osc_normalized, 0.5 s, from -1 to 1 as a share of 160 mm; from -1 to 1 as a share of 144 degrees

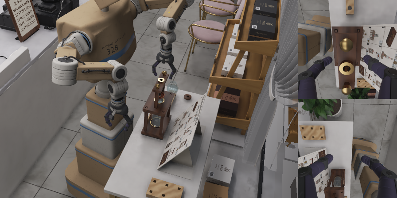R 321 -353 382, 0 0 -100, -98 -18 0, 59, tips 0 -39 146, 0 37 147. L 311 105 375, -1 0 -100, 97 23 -1, 66, tips 0 42 146, 0 -40 147. Base. Camera 915 -1233 1483, -34 67 -66, 87 49 5

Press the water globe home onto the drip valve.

[0.000, 0.003, 0.001, 0.000, 0.000, 0.000, 0.06, 0.000, 0.000, 0.000, 0.000, 0.000, 0.000, -0.093, 0.610, -0.365, -0.002, 0.000, 0.032, -0.59, 0.000, 0.021, 0.001, 0.000, -0.024, 0.001, 0.000, 0.000, 0.000]
